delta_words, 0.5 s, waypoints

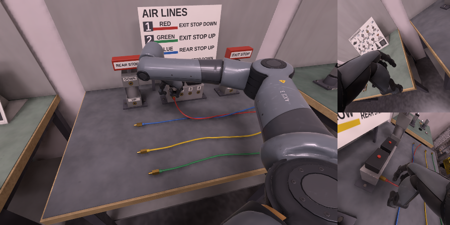R 4 401 567, -20 97 12, 97 18 15, 16, tips 17 24 107, 26 69 109, 6 44 75, -13 40 67. L -512 331 84, 0 100 0, 47 0 -88, 38, tips 17 -9 123, 27 -84 125, 6 -44 75, -13 -40 67. Base. Head -28 42. Camera 494, 0 67 74, 100 0 0

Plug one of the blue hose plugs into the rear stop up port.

R left 54 up 3 near 55 tipaway 6 ccw 32 tipright 2 open 1t500500500i500500500m500501499r500500499 L right 0 open 1t500500500i500500500m500500500r500500500 B500500500 E500500
